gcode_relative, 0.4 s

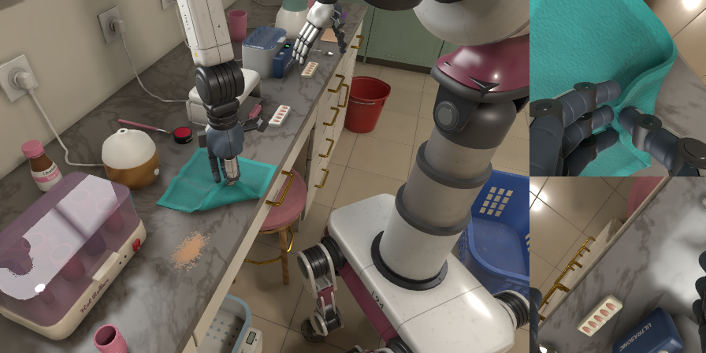R 549 17 915, 0 0 -100, 0 100 0, 126, tips 0 -75 145, 23 74 147, 0 74 147, -23 74 147. L 240 419 831, -1 0 -100, -100 6 1, 3, tips 0 10 144, 23 -7 146, 0 -11 146, -23 -6 146. Camera -343 584 1403, 66 -29 -69, -40 -92 0

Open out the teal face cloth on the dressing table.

T1 G91 G1 X0.0 Y0.1 Z0.0
T2 G91 G1 X-12.2 Y1.2 Z5.1 A-0.3 B-3.2 C0.0 S0.0
T2 M100 (thumb) 0.0 0.9 1.0
T2 M100 (middle) 0.0 -1.0 1.0
